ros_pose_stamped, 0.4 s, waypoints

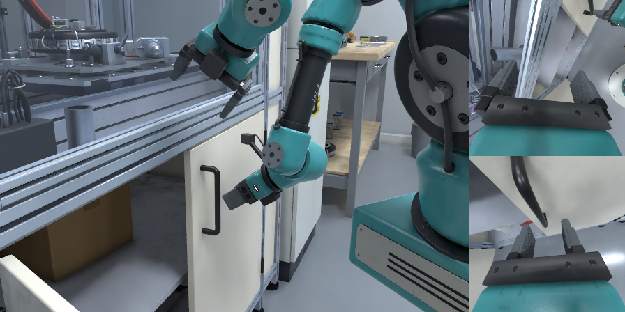R 598 160 225, 67 45 -58, 57 -82 2, 49. L 461 297 496, 60 21 -77, -53 -62 -58, 94. Camera -223 601 607, 84 -45 -29, -47 -88 0
right_pose: {position: {x: 0.5985, y: 0.1597, z: 0.2251}, orientation: {x: -0.849, y: -0.267, z: -0.438, w: 0.129}}
right_gripper: {position: 0.0486}
left_pose: {position: {x: 0.4609, y: 0.2974, z: 0.4963}, orientation: {x: -0.864, y: 0.372, z: -0.248, w: 0.230}}
left_gripper: {position: 0.0940}

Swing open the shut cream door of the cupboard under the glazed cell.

right_pose: {position: {x: 0.6345, y: 0.1990, z: 0.2148}, orientation: {x: -0.851, y: -0.264, z: -0.434, w: 0.133}}
right_gripper: {position: 0.0516}
left_pose: {position: {x: 0.4608, y: 0.2978, z: 0.4964}, orientation: {x: -0.865, y: 0.371, z: -0.248, w: 0.230}}
